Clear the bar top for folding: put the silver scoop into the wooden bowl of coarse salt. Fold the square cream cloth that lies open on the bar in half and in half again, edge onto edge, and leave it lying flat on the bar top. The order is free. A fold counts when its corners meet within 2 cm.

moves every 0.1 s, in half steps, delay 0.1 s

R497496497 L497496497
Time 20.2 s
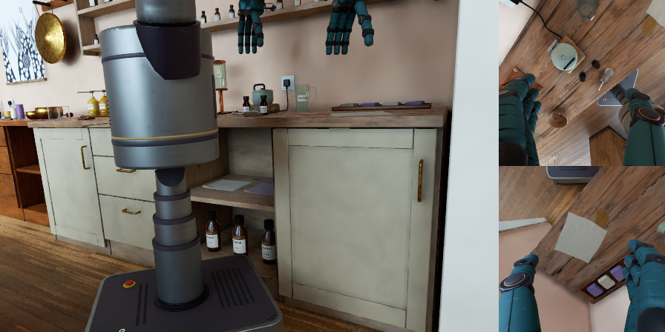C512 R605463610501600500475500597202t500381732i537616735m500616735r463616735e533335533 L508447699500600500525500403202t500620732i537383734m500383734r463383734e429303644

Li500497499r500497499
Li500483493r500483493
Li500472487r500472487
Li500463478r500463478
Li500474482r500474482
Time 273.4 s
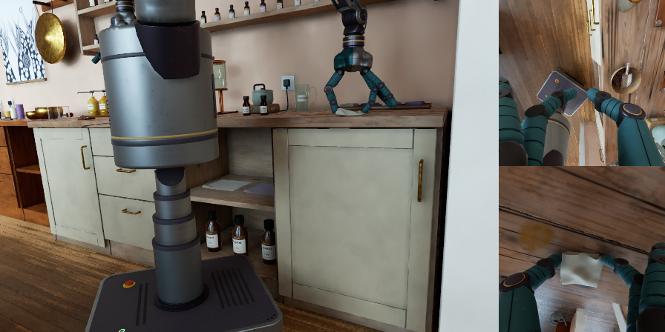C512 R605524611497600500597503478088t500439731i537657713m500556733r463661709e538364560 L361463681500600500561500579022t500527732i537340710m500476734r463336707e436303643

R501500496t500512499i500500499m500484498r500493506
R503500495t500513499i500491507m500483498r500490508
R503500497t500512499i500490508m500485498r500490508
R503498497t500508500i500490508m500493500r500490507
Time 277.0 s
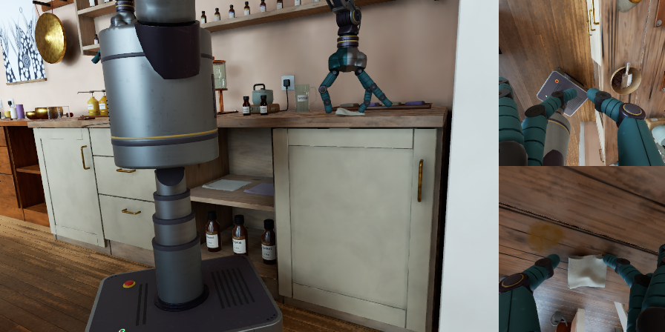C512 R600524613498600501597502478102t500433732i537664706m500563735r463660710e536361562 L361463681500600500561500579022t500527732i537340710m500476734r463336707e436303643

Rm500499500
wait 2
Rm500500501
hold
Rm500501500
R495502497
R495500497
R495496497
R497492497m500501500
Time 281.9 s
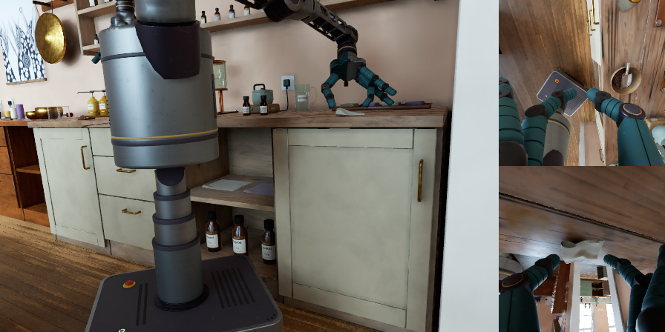C512 R602519608489581443598500481104t500433732i537664706m500565734r463660710e533427581 L361463681500600500561500579022t500527732i537340710m500476734r463336707e436303643

R497492497508500498500t500511500m500489500
R498486498514498497500t500512500m500488500
R496488501516498497500t500512500m500488500
R498486502520498498500t500512500m500488500
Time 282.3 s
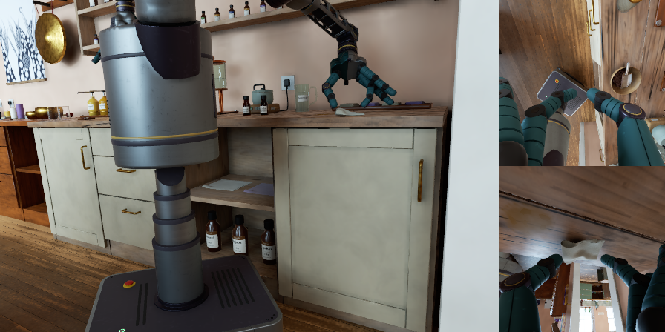C512 R602519608489584446598501481086t500441732i537664706m500556734r463659711e532411583 L361463681500600500561500579022t500527732i537340710m500476734r463336707e436303643

R498488502522498497500t500512500m500488500
R500486502521500495500t500512500m500488500
R498488502521500495500t500512500m500488500
R498486502522498497500t500502499m500497499r500505495
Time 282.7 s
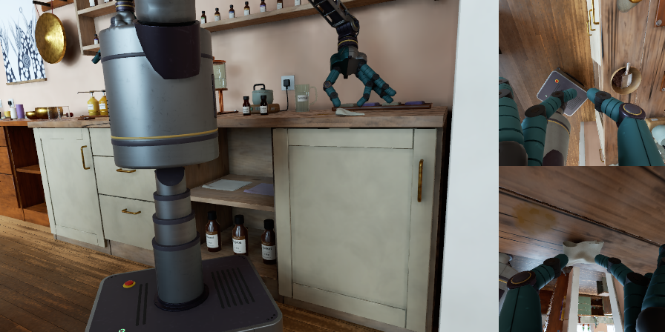C512 R602517609492590458599501483058t500455732i537664706m500541734r463659711e531390581 L361463681500600500561500579022t500527732i537340710m500476734r463336707e436303643

R500486502522498497500t500511497i500494505m500483495r500502498
R502486502520500498500t500504500i500500501m500497500r500506495
R500488502520500498500t500503501i500501499
R500488500521500495500t500498501m500503502
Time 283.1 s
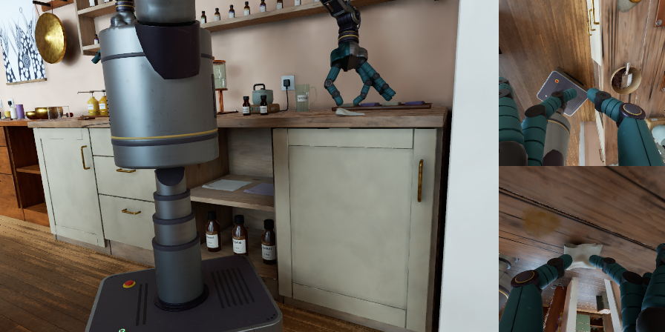C512 R603516611494596474599502485037t500464731i537663708m500529733r463659711e532373574 L361463681500600500561500579022t500527732i537340710m500476734r463336707e436303643

R500488500521500495500t500510497i500496503m500484495r500500499
R500488500520500498500t500501501i500501499m500501501r500502498
R500490502520498498500t500505499i500498502m500495499r500501499
R502492500518498498500t500497502i500503498m500509503r500506494
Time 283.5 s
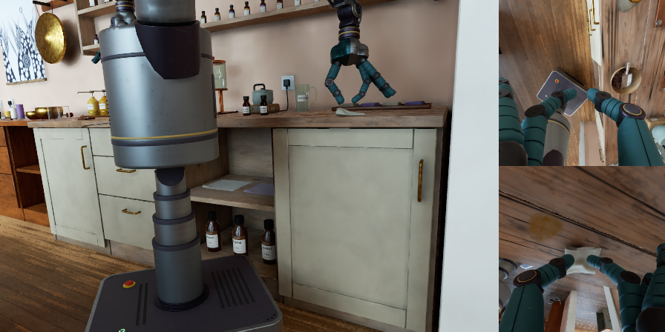C512 R603514612497599488599501486030t500467731i537662708m500526733r463659712e533362566 L361463681500600500561500579022t500527732i537340710m500476734r463336707e436303643

R500494500516500498500r500506494
R500496500514500499500
R500496498510500500500
R500500498508500498500t500499500
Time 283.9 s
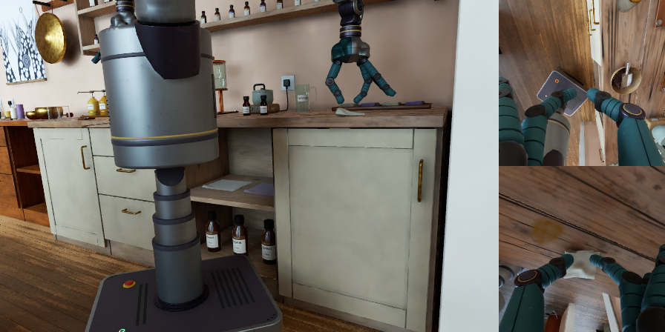C512 R604514613499600500599501488037t500466732i537665706m500531734r463659712e535358559 L361463681500600500561500579022t500527732i537340710m500476734r463336707e436303643

R498504498m500501500
R500506498
R500506498
R499504496
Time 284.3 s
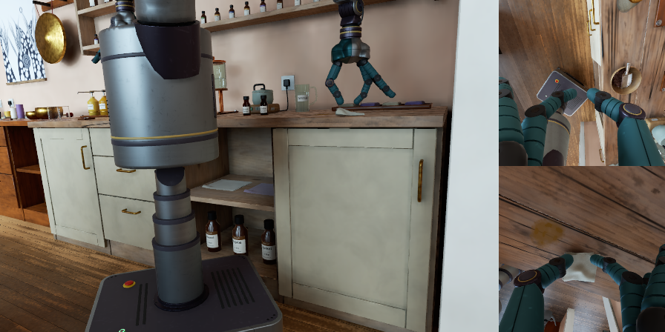C512 R604516613499600502599501488039t500465732i537665706m500532735r463659712e536358559 L361463681500600500561500579022t500527732i537340710m500476734r463336707e436303643

R497500497502500500500
R497496497
hold
hold
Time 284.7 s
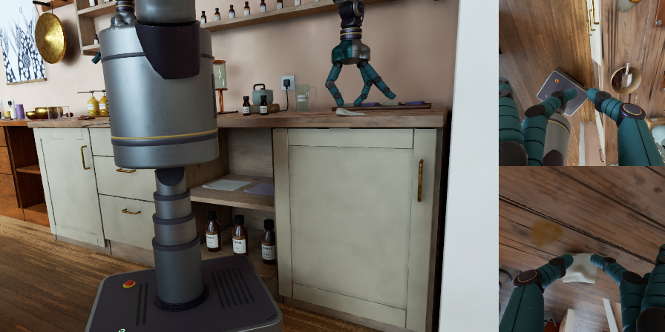C512 R604517613499600502599501488039t500465732i537665706m500532735r463659712e536358558 L361463681500600500561500579022t500527732i537340710m500476734r463336707e436303643

hold
R500502500500500502500
R500508502
R500512500500500502500
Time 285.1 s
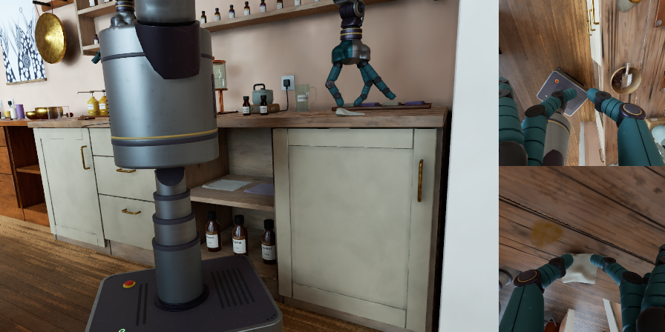C512 R604517614499600502599502488039t500465732i537665706m500532735r463659712e537358558 L361463681500600500561500579022t500527732i537340710m500476734r463336707e436303643

R498512498
R497512497
R498510498
R498510498
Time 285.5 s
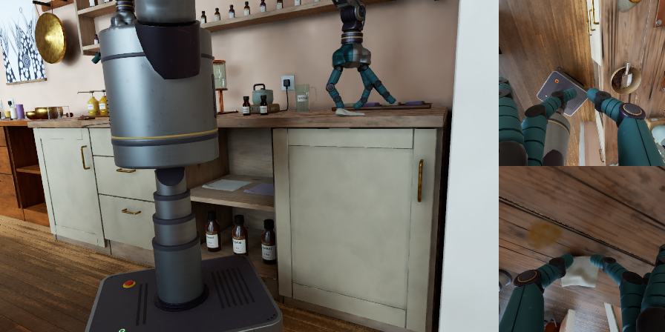C512 R604521614498600502599503488039t500465732i537665706m500532735r463659712e538362559 L361463681500600500561500579022t500527732i537340710m500476734r463336707e436303643

R498508498
R497508497
R499506496
hold
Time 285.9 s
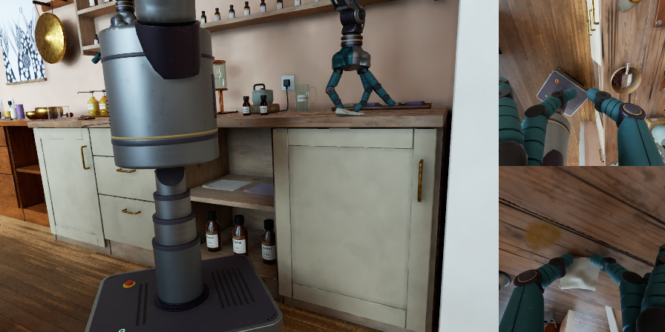C512 R604523614498600502599503488039t500465732i537665706m500532735r463659712e538363559 L361463681500600500561500579022t500527732i537340710m500476734r463336707e436303643

hold
R498496498
R498496498
hold
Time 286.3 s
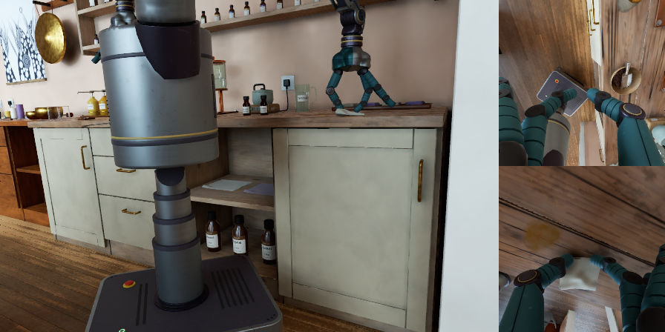C512 R604524614498600503599502488039t500465732i537665706m500532735r463659712e539363560 L361463681500600500561500579022t500527732i537340710m500476734r463336707e436303643

R500498498
R500502498
R497504497
R498502498
R498502498
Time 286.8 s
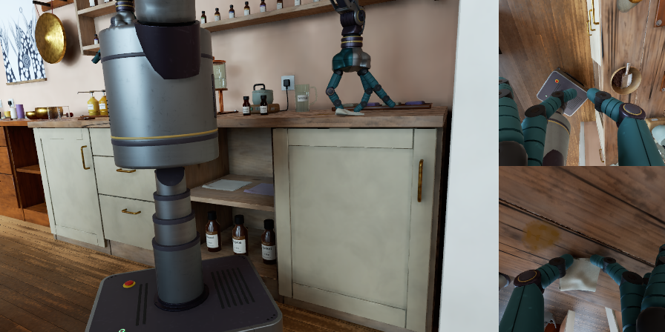C512 R604524614498600503599502488038t500465732i537665706m500532734r463659712e539364560 L361463681500600500561500579022t500527732i537340710m500476734r463336707e436303643

hold
R497502497m500501501
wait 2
Rm500502501
Rt500498500m500504502
R499502496
R501502496t500496500m500507502
Rt500496500
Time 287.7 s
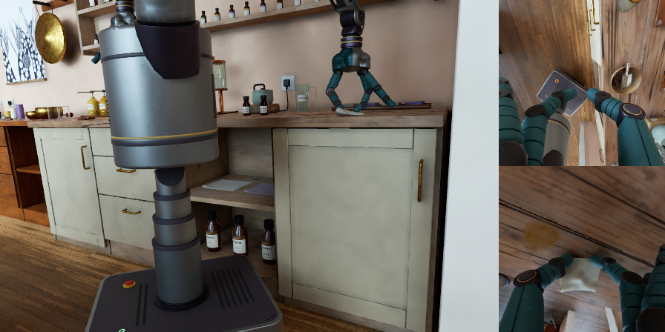C512 R604524614498600503599502488039t500464732i537665706m500532734r463659712e539364560 L361463681500600500561500579022t500527732i537340710m500476734r463336707e436303643

R503502497t500495500m500511502
R503502497t500495500
R503502495t500495499m500513501
R503502495t500497500m500512501
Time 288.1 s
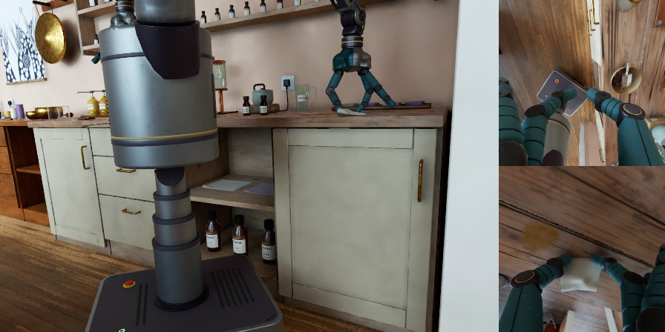C512 R605524614498600502599502488049t500458732i537665706m500536734r463659712e539365560 L361463681500600500561500579022t500527732i537340710m500476734r463336707e436303643

Rt500501500m500511501
R501502496t500501500m500504501r500505495
Rt500506498i500497503m500489498r500503498
Rt500513496i500492507m500477494r500498501
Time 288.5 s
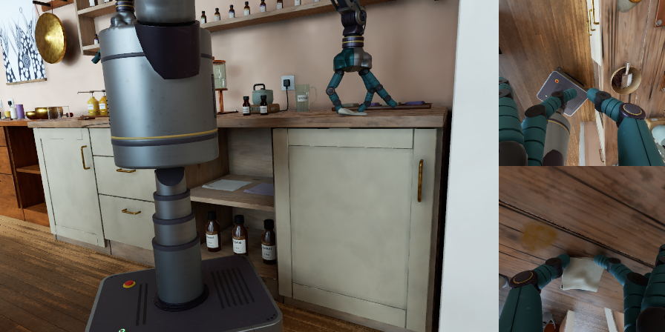C512 R605524614498600502599502488055t500458732i537665706m500541734r463658712e539365560 L361463681500600500561500579022t500527732i537340710m500476734r463336707e436303643

Rt500518495i500488510m500470491r500493505
R497500497t500513497i500487511m500482495r500490508
Rt500506500i500490507m500496501r500490507
Rt500500502i500493505m500505504r500489507
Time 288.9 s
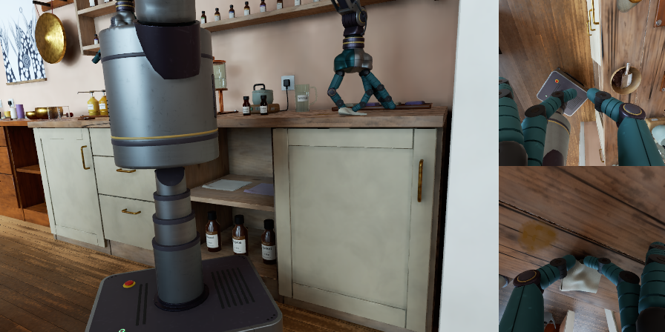C512 R605525614498600502599502488012t500473727i537649720m500514727r463651717e540366560 L362463681500600500561500579022t500527732i537340710m500476734r463336707e436303643

Rt500498503i500494504m500507505r500489507
Ri500493504r500489507
Ri500499500m500504503r500490506
Rt500499501m500504502r500497501
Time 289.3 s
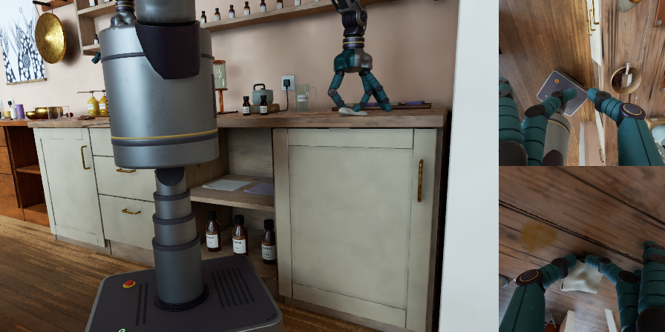C512 R605525614498600503599503488019t500472730i537640725m500520732r463637726e540365559 L361463681500600500561500579022t500527732i537340710m500476734r463336707e436303643

Rt500499501i500502498r500505496
Rt500497501i500503498m500506502r500509494
Rt500491501i500511493m500513502r500516490
Rt500484501i500519486m500521502r500522485
